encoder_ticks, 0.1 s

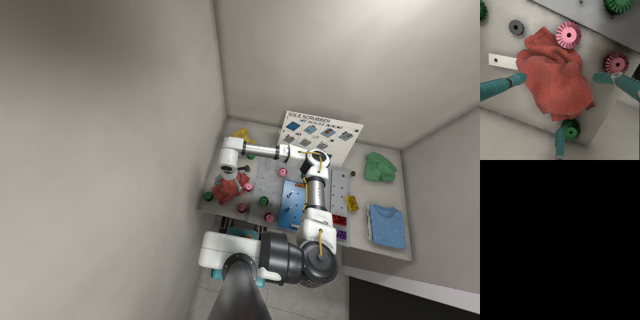R joints 73 11 -87 104 -107 94 102, 344 108 914, 0 0 -100, -98 18 0, 111, tips 0 -62 200, 54 31 200, -54 31 200. Torso joints 417. Base. Camera 44 6 1919, 40 7 -92, 16 -99 0
2875,2174,1062,3237,826,3121,3214,111,0,-62,200,54,31,200,-54,31,200,417,0,0,2048

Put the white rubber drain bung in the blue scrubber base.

2871,2174,1058,3235,821,3117,3212,111,0,-62,200,54,31,200,-54,31,199,417,0,0,2048
